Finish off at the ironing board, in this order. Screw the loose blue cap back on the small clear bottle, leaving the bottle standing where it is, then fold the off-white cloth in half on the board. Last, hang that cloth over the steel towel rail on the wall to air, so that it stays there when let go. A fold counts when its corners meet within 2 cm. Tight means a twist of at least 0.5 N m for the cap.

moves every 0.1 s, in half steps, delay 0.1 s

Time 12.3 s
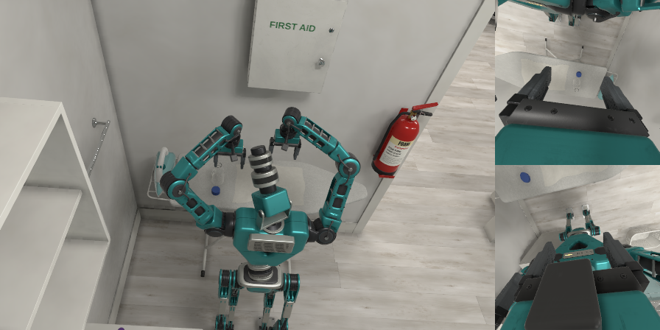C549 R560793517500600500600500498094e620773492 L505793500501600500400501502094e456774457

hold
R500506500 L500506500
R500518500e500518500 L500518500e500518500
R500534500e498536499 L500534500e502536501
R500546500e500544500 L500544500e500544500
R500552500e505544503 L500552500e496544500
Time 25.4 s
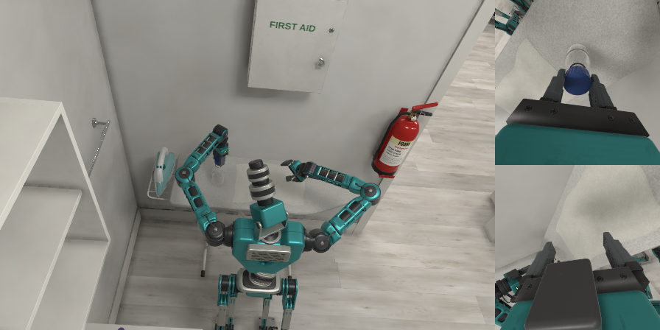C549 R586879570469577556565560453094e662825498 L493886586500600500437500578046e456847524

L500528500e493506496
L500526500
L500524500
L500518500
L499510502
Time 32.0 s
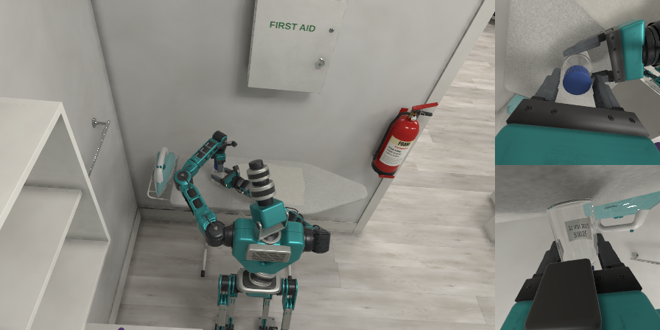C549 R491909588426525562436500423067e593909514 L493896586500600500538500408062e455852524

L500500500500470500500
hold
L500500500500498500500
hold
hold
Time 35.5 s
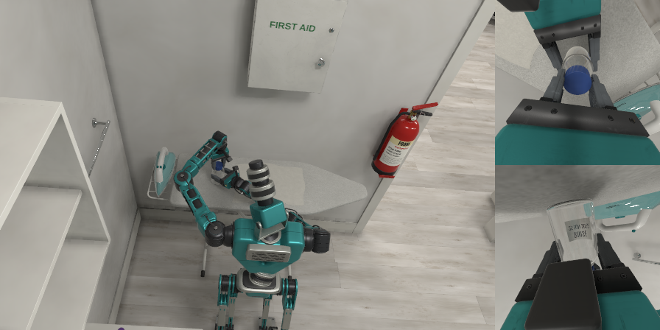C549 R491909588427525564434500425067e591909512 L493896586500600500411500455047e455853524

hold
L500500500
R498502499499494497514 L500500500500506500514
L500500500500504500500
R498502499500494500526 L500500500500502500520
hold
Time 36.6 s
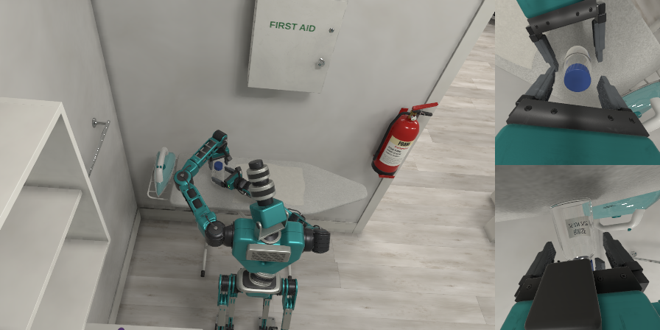C549 R498907582425525562436500423093e599913511 L493892586500600500410500456087e455851524

R561478451 L501464498
R545484465e545512487 L501474498
R524492481 L499486502
hold
hold
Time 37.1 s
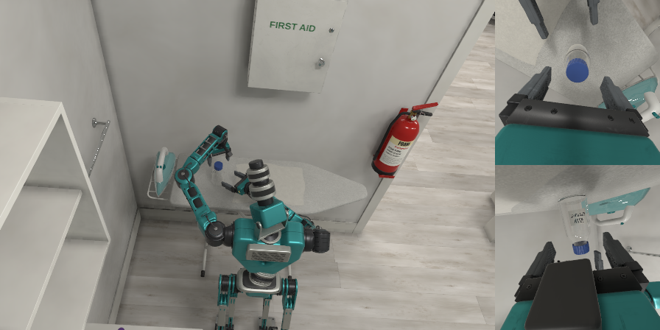C549 R508904574425525562436500423093e610917508 L493886586500600500410500456094e456849525

hold
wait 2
R500496500 L500496500
R500484500e499484502 L500486500e500480500
R500468500e500468500 L501468498e500462500
R498456499e499458502 L501454498e500456500
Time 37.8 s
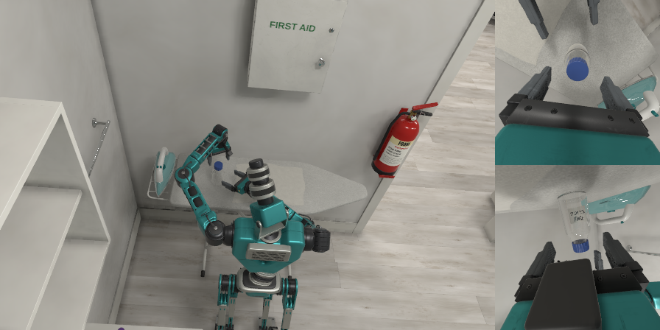C549 R508900574425525562436500423093e610913508 L493882586500600500410500456094e456844524

R500452500e498456504 L500452500e502456501
R500454500e499458502 L499454502e502458501
R500458500e499460502 L500458500e502458501
R500464500e500462500 L501462498e500462500
R500464500e498462499 L500462500e500462500
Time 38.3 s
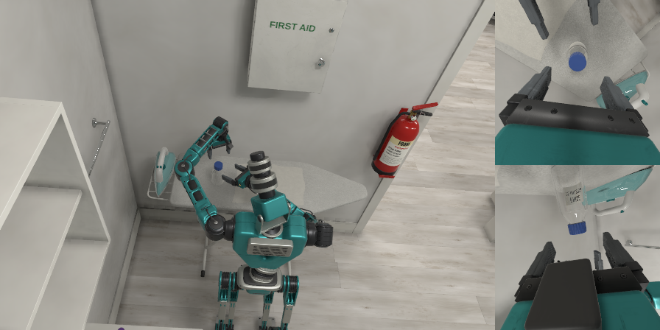C549 R508887574425525562436500423093e609901509 L493869586500600500410500456094e456833525

R500462500e498460499 L498462499e500462500
R500466500e501462498 L500466500e500462500
R500478500e502468496 L500480500e498470499
hold
hold
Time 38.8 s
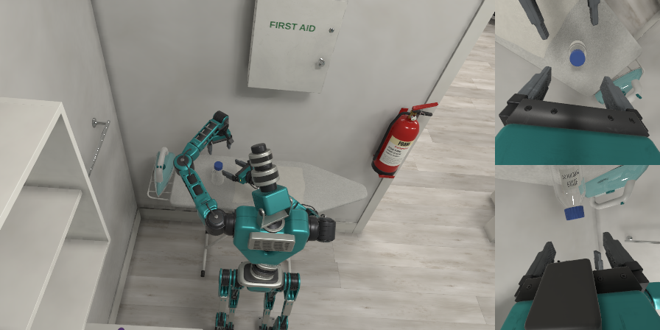C549 R508880574425525562436500423093e610893508 L493862586500600500410500456094e456825524

hold
hold
hold
R505502498499492497500 L504502497500498500500
R512506495500482496500 L506508497500494500500
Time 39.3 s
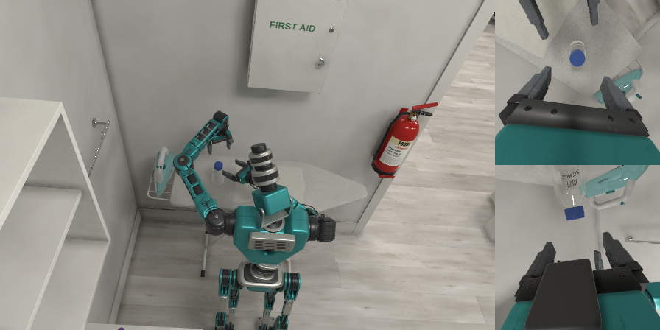C549 R508881573425525561437500422093e610893508 L493863586500600500410500456094e456825524

R520508492500470496500 L510516494500490500500
R526510489498462495500e587416554 L514520491500486500500
R530508491498462495500 L514520489498486499500
R531508493497468496500 L512516490498488499500
R527508496497472496500e536446521 L510514494500490500500
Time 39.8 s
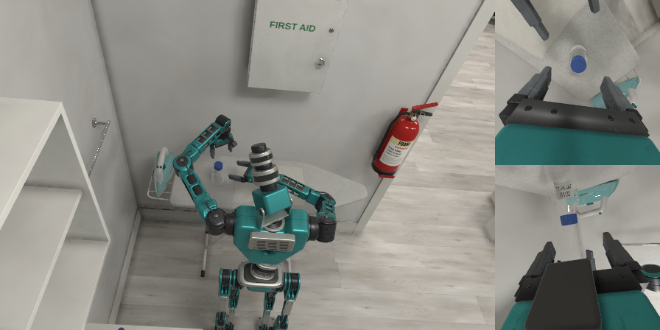C549 R515883571411530534465501406093e630872521 L497868583500600500416500445094e455827524

R524506497498472495500e514486503 L510514494500490500500
R529508492498464495500e502512492 L514518491500488500500
R539512486499452493500e490518493 L515524488500484500500
R548512482500446491500 L519528485500480500500
R554514483499450488500 L521530486500478500500
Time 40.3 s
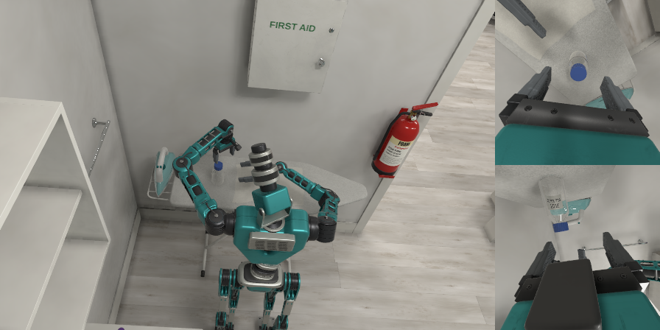C549 R523886569407536503497501400093e631872520 L500873581500600500423500436094e455829524

R565518487499462479500 L524536483500476500500
R582526490504476466500 L528540481500474500500
R595532495509488457500 L531542480500472500500
R603534497510494451500 L533544479500470500500
R606534499511498447495 L532546478500468500495
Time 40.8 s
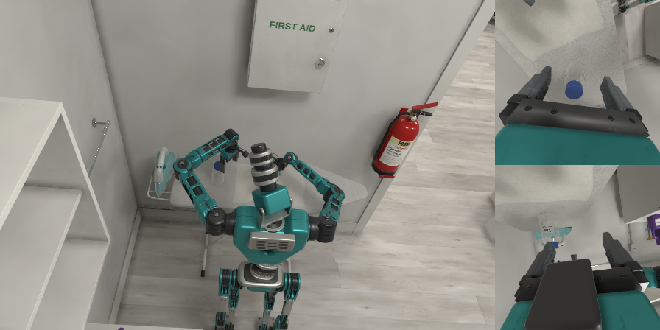C549 R545892566423561482523500403093e636865522 L508883576500600500442500419094e455833525

R608534500511502447500 L532546478500468500500
R608532500511506449473 L533546476501470498473
R608530500507512452500 L532546478500470500500
R608530500506516454460 L532546478500468500460
R608530500506518454466 L533544479500468500463
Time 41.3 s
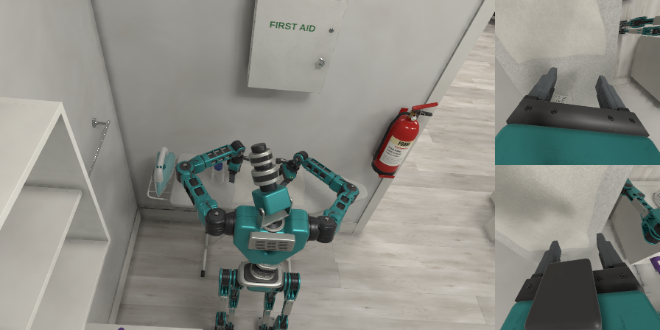C549 R575901566459591492517499401066e649853519 L517896570500600500469500405070e457839526

R606526499503520454460 L532544478500470500460
R602524499504520457460 L529542479500472500460
R584520498503516463460 L524534483501476498460
R559512499502510474465 L517524489501484498462
R534508500501506485500 L510514494500490500500
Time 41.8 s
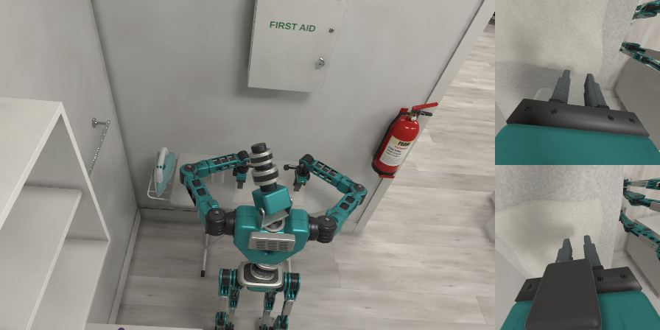C549 R602908565496600499499499400021e657848515 L525907564500600500495500400025e461845528

R513502500
R503500499
hold
hold
L500500500
R500504500 L500504500
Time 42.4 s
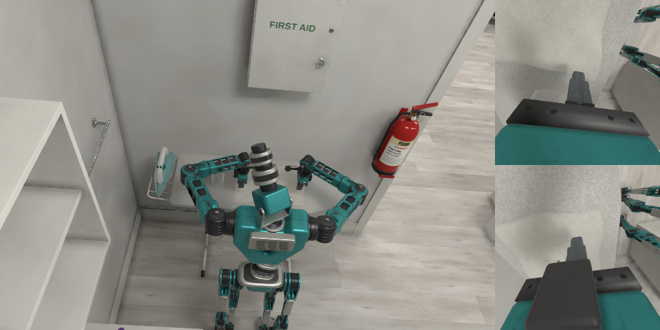C549 R605908565500600500497500400000e657847514 L525908564500600500498500400000e462846528

R500522500 L500522500
R500542500 L500542500
R500560500 L502560501
R502568501e493522501 L502568501
R500556500 L503556499
